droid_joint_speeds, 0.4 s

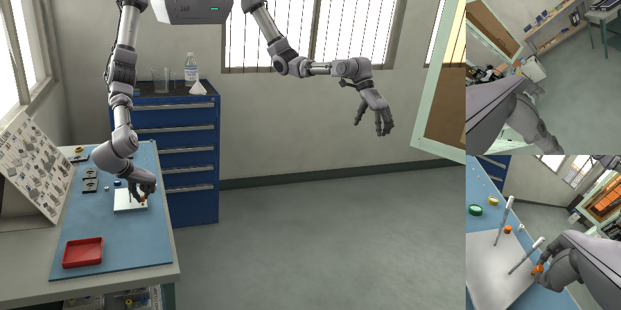R joints 15 19 52 54 -88 -121, 358 -346 56, -1 3 -100, -20 98 3, 3, tips 15 33 124, 21 57 125, 5 45 63, -12 43 56, -28 40 51. L joints 21 21 78 22 -63 -5, 593 425 266, 0 0 -100, -100 0 0, 96, tips 15 12 123, 26 -105 124, 5 -106 125, -16 -106 122, -40 -102 103. Torso joints 775. Base. Camera 1429 -627 703, -79 46 -41, 49 87 3

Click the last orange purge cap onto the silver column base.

[0.05, -0.01, -0.14, -0.02, 0.05, -0.08, 1.00, 0.000, 0.000, 0.000, 0.000, 0.000, 0.000, 0.000, 0.000, 0.000, 0.000, 0.000, 0.000, 0.000, 0.000, 0.000, 0.00, 0.00, 0.00, 0.00, 0.00, 0.00, 0.00, 0.000, 0.000, 0.000, 0.000, 0.000, 0.000, 0.000, 0.000, 0.000, 0.000, 0.000, 0.000, 0.000, 0.000, 0.000, 0.000, 0.000, 0.000, 0.000]
